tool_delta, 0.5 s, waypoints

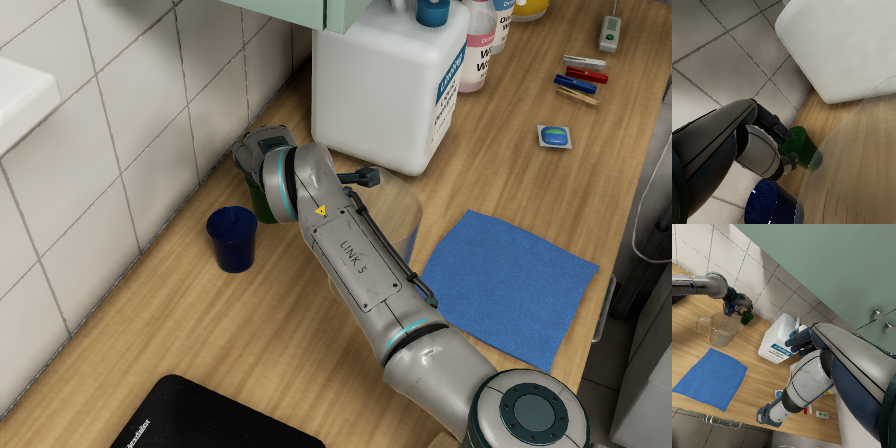R 340 381 648, 0 100 0, -81 0 59, 93, tips 15 -10 122, 21 103 119, 4 105 123, -13 105 119, -28 101 98. L -57 718 723, -10 95 29, 33 31 -89, 21, tips 15 -30 122, 23 -66 123, 7 -65 123, -9 -31 78, -18 -32 70. Camera 812, 2 74 67, 100 -3 0

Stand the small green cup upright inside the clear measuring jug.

R500500500 L500504525500500501490t500493499i500505500m500504499r500500500l501500500
